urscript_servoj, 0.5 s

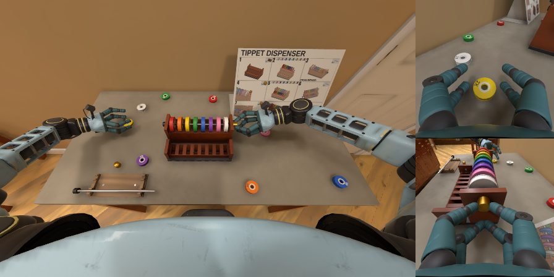R joints 65 62 -87 95 149 -51 -4, 464 -124 85, 1 91 -42, 100 -1 -1, 15, tips 19 -17 130, 19 14 130, -19 4 130, -19 -5 130. L joints 38 69 -61 63 163 -58 -18, 540 387 40, 53 -76 -37, -82 -57 0, 57, tips 19 37 131, 19 -36 131, -19 -36 131, -19 37 131. Torso joints 707. Base. Head 0 58. Camera 122 2 542, 53 0 -85, 0 -100 0
servoj([1.1265, 1.0867, -1.5213, 1.6578, 2.5979, -0.8873, -0.0704]) # right
rq_move(221) # right
set_thumb([0.019, -0.017, 0.130]) # right
set_index([0.019, 0.014, 0.130]) # right
set_middle([-0.019, 0.004, 0.130]) # right
set_ring([-0.019, -0.005, 0.130]) # right
servoj([0.6695, 1.2019, -1.0674, 1.0982, 2.8422, -1.0183, -0.3091]) # left
rq_move(125) # left
set_thumb([0.019, 0.037, 0.131]) # left
set_index([0.019, -0.036, 0.131]) # left
set_middle([-0.019, -0.036, 0.131]) # left
set_ring([-0.019, 0.037, 0.131]) # left
set_torso([0.707])
set_base([0.000, 0.000, 0.0000])
set_head([0.0013, 1.0138])

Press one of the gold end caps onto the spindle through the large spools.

servoj([1.1247, 1.0877, -1.5200, 1.6552, 2.6010, -0.8897, -0.0735]) # right
rq_move(254) # right
set_thumb([0.019, 0.007, 0.118]) # right
set_index([0.019, -0.024, 0.104]) # right
set_middle([-0.019, -0.033, 0.100]) # right
set_ring([-0.019, 0.032, 0.100]) # right
servoj([0.6432, 1.1885, -1.0438, 1.0903, 2.8333, -1.0121, -0.3177]) # left
rq_move(124) # left
set_index([0.019, -0.037, 0.131]) # left
set_middle([-0.019, -0.037, 0.131]) # left
set_ring([-0.019, 0.038, 0.131]) # left
set_base([0.000, 0.000, -0.0001])
